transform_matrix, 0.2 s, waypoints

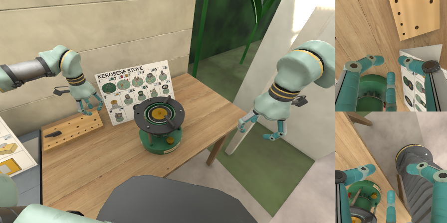R 441 -223 261, 0 0 -100, -98 19 0, 65, tips 0 -41 143, 35 20 142, -35 20 143. L 474 451 192, -1 1 -100, 55 84 0, 32, tips 0 24 147, 21 -12 146, -20 -12 146. Base. Camera 105 17 639, 68 14 -72, 20 -98 0
right matrix: -0.192 -0.981 0.000 0.441 -0.981 0.192 0.004 -0.223 -0.003 0.001 -1.000 0.261; gripper: 0.065; thumb: 0.000 -0.041 0.143; index: 0.035 0.020 0.142; middle: -0.035 0.020 0.143
left matrix: -0.838 0.545 -0.010 0.474 0.545 0.838 0.008 0.451 0.013 0.001 -1.000 0.192; gripper: 0.032; thumb: 0.000 0.024 0.147; index: 0.021 -0.012 0.146; middle: -0.020 -0.012 0.146
base: 0.000 0.000 0.000

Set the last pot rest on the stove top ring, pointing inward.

right matrix: -0.192 -0.981 -0.001 0.441 -0.981 0.192 0.004 -0.223 -0.003 0.002 -1.000 0.261; thumb: 0.000 -0.040 0.142; index: 0.035 0.020 0.143; middle: -0.035 0.021 0.143
left matrix: -0.803 0.595 -0.010 0.448 0.595 0.803 0.008 0.521 0.013 0.000 -1.000 0.172; index: 0.020 -0.012 0.146
